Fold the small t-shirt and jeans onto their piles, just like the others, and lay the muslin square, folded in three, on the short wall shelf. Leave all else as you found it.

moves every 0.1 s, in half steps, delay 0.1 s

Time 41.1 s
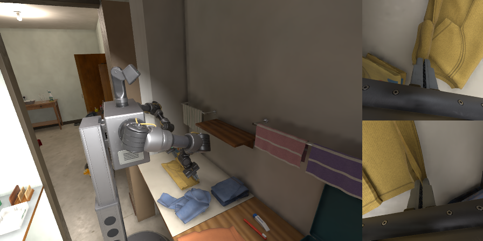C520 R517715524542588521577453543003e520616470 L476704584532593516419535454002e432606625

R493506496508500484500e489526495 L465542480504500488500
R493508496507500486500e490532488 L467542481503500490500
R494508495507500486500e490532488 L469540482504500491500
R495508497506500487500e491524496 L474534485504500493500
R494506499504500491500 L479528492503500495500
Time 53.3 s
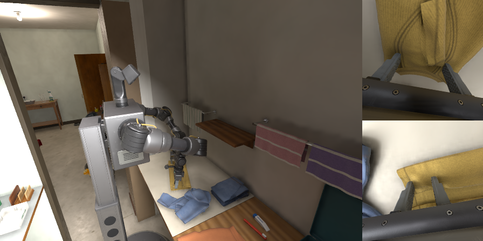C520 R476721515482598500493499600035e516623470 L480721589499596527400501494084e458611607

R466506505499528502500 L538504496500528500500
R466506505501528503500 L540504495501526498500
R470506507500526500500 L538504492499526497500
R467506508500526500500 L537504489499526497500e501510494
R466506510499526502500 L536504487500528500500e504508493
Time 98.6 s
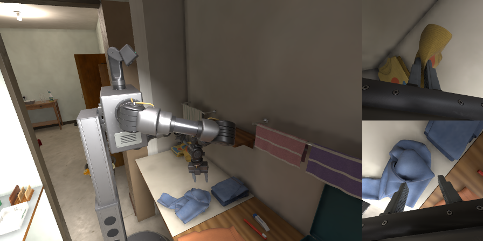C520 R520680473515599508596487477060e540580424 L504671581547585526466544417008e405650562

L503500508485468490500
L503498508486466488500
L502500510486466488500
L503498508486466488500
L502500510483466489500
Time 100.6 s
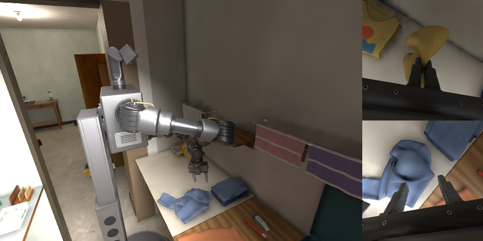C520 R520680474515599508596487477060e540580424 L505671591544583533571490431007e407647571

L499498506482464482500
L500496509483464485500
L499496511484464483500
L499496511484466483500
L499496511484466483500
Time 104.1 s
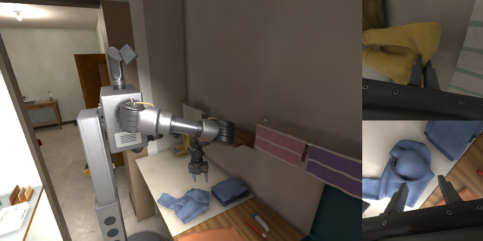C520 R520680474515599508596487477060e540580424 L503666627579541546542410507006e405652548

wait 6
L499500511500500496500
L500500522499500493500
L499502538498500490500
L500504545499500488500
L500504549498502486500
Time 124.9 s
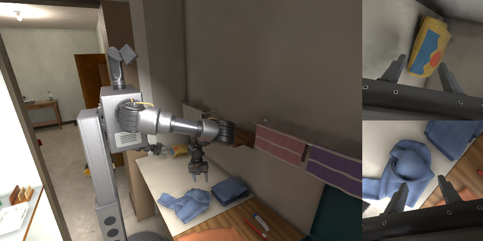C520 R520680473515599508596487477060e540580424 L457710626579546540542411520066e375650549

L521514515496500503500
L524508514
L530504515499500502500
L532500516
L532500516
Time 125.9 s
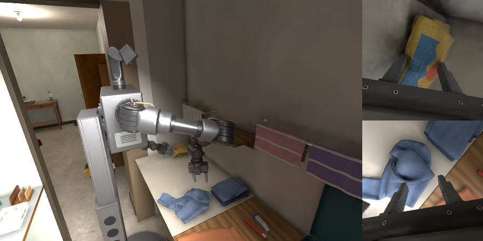C520 R520680474515599508596487477060e540580424 L468712632578549539544413521063e384650556

L498498499501500498477
L498498499501500498500
L499498497502500496463
L499498497
L496498498502500496460
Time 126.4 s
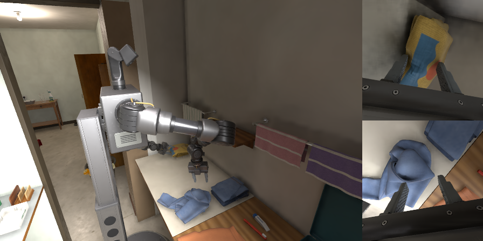C520 R520680474515599508596487477060e540580424 L467712631579546540542411520044e384650556

L498496499502500496490
L498496499501500498490
L498498499501500498490
L498498499501500498490
L499500497501500498490
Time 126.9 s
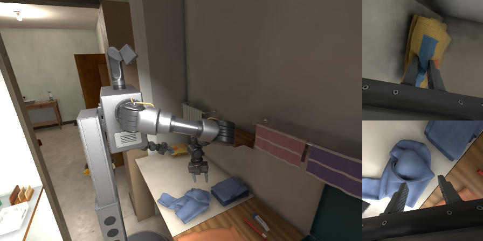C520 R520680474515599508596487477060e540580424 L467711631580544540540410519010e384650555

L501498498501500498495
L500500500500500500493
L500500500500500500500
hold
hold
hold
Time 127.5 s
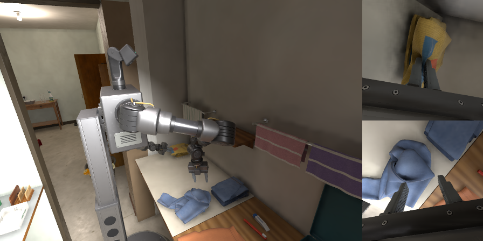C520 R520680473515599508596487477060e540580424 L467711631580544540539410519006e384650555

hold
L504492502503500495500
L504486504505500489500
L508482506506500487500
L510484507506500487500
L513488509505500489500
L513494509504500491500
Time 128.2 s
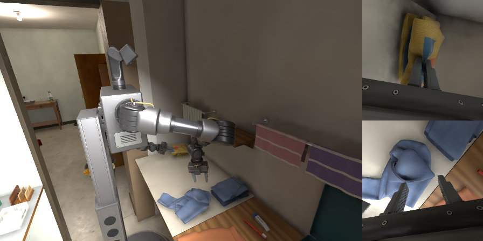C520 R520680473515599508596487477060e540580424 L469708632584535542532406515006e385650556

L517498511504500493500
L519500512503500495490
L522500513
L522498513501500498500
L522500513501500498500
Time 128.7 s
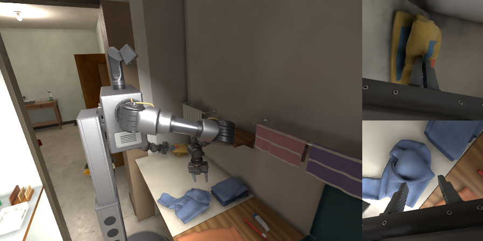C520 R520680474515598508596487477060e540580424 L473707635585530543527405513005e389650560

L521500513502500496500
L521500513
L519502512501500498500
L518502509501500498500
L513502506
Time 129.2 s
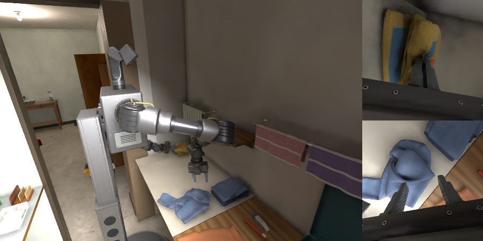C520 R520680473515598508596487477060e540580424 L478707638586528543525404512005e394649564

L510498503
L504498502
hold
hold
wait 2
L496498498500500500514
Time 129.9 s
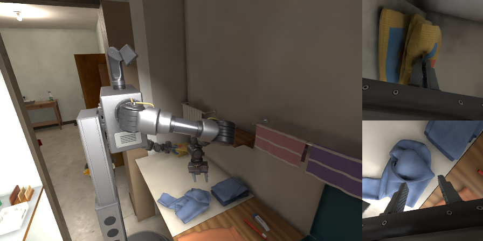C520 R520680473515599508596487477060e540580424 L479707638586528543525404512005e394649565

L493496496500500500519
L493494496
L495494497500500500525
L496494498
L498498499500500500508
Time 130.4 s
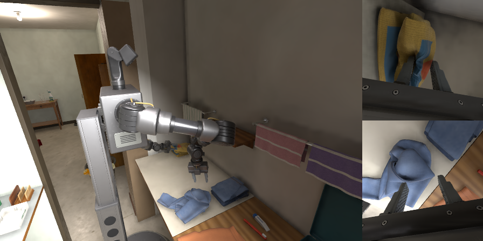C520 R520680473515598508596487477060e540580424 L477705637586528543525404512034e392650563

hold
L500498500500500500504
L496496498
L491494496500498500503
L482496491
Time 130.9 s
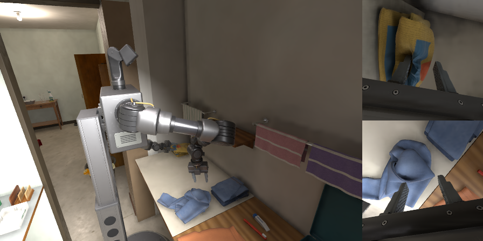C520 R520680473515599508596487477060e540580424 L477705637586528543525404512048e391650561

L477496488
L477498488
L480498490
L487500494
L495500497500500500505
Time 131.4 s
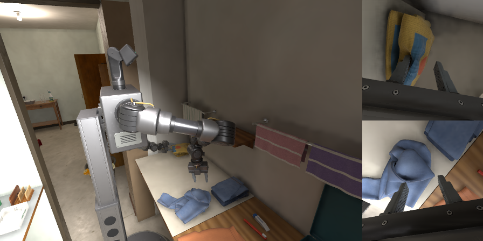C520 R520680473515598508596487477060e540580424 L472704635586528543525404513048e387650558

hold
hold
L500500500501500498497
hold
hold
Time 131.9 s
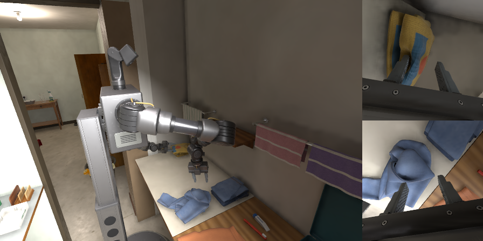C520 R520680473515599508596487477060e540580424 L472704635586527544524404512050e387650558

hold
L500500500500500500511
L502500501
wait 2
L500500500499500502518
hold
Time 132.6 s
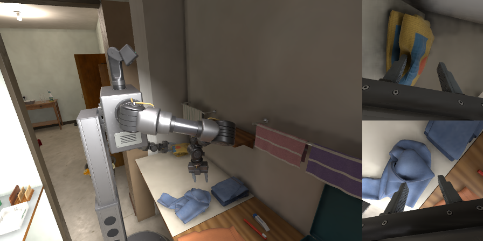C520 R520680474515599508596487477060e540580424 L472704635586527544524404512075e387650558

L500498500
hold
L500498500500500500509
L502500501
L496498498
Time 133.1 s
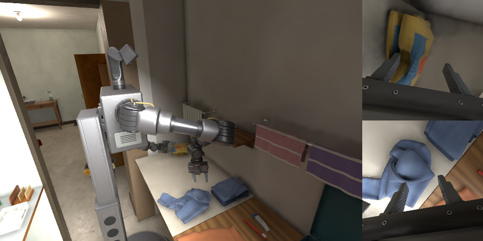C520 R520680474515599508596487477060e540580424 L472704635586528543525404513088e387650558

L470498483
L438496467499500502500
L416494454498500504500
L415490451497502505503
L439488461498502508500
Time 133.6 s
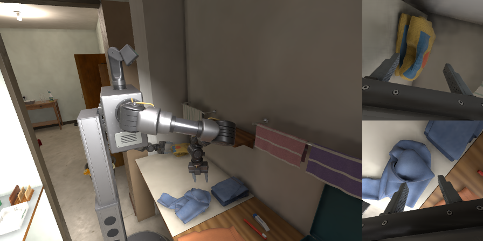C520 R520680474515599508596487477060e540580424 L460703628585530543527405513088e375650548

L470480474498502513495
L491470482500504518500
L496462480500506522488
L498456477501508525500
L499452475502508528496
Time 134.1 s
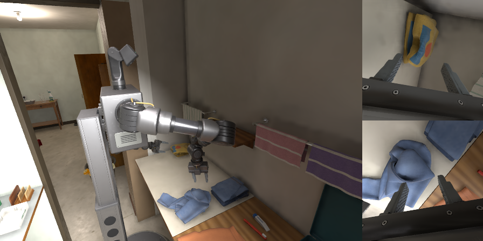C520 R521680474515599508596487477060e540580424 L454696622581542540541410513079e367648542

L501450476503510530500
L502450474503510530496
L503454477502510528500
L504456479501508525500
L503464486501506521500
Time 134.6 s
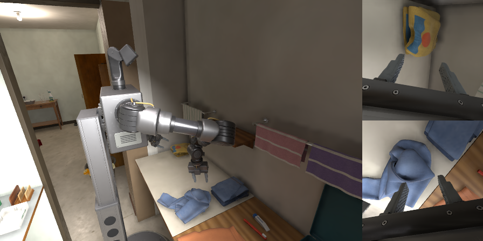C520 R520680473515599508596487477060e540580424 L454685616571561535562422508071e362646544

L501472489501504516500
L501484494
L502494496501502503503
hold
L500500500500500500496
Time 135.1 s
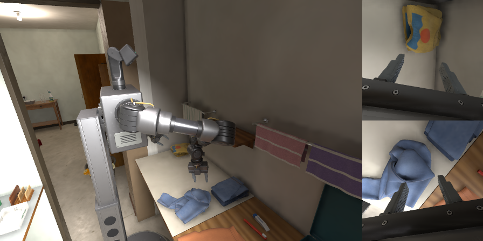C520 R520680474515599508596487477060e540580424 L455680614566567534569428506074e362645548

hold
hold
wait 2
L500508504498500495500
L499516511498498490503
L500526518499494484500
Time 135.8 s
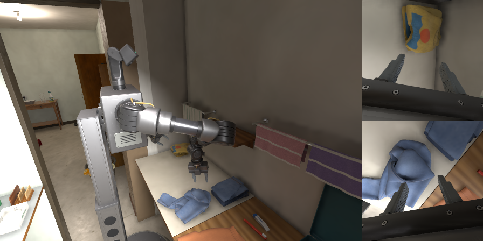C520 R520680473515599508596487477060e540580424 L455681614567566534568427506070e362645547

L498532521499492479497
L499538524498492477500
L499540529499492475495
L500542527499492475505
L500542527499492475500
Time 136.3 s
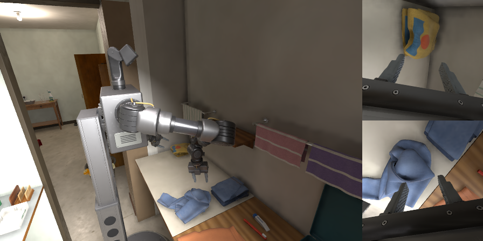C520 R520680473515598508596487477060e540580424 L455689620576553537553416511065e366647543

L504540524498492477500
L506540523499494479497
L510540521500496482500
L512540521502496483500
L519540521502498483500
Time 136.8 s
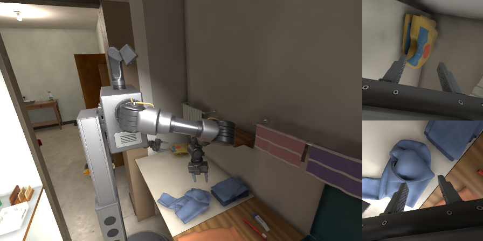C520 R520680473515598508596487477060e540580424 L456699626583538541536408513062e372649547

L523540521501498485500
L528534521501498489500
L530524520499498493503
L536512518
L540504518
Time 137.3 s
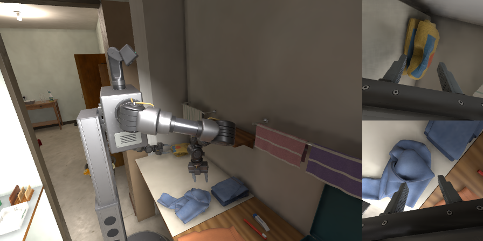C520 R520680474515599508596487477060e540580424 L463708631586529542526404513063e381650556

L543498521500500500497
L542498523
L538498519
L528500512499500502496
hold
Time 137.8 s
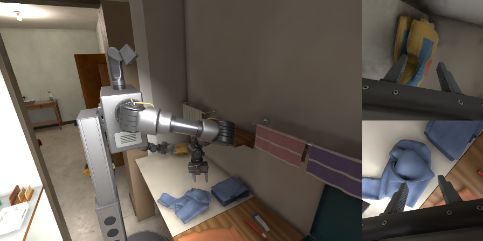C520 R520680474515599508596487477060e540580424 L472707636586529542526404513056e389650561

L502500501500500500488
L498502499
L498502499501500498486
L500502500
L500504500501500498485
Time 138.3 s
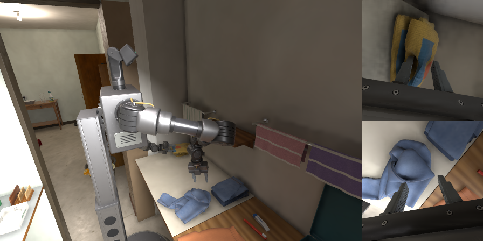C520 R520680473515598508596487477060e540580424 L473708636586529542526404513030e389650562

L500504500
L498504499500500500492
hold
L498502499
L498502499501500498500
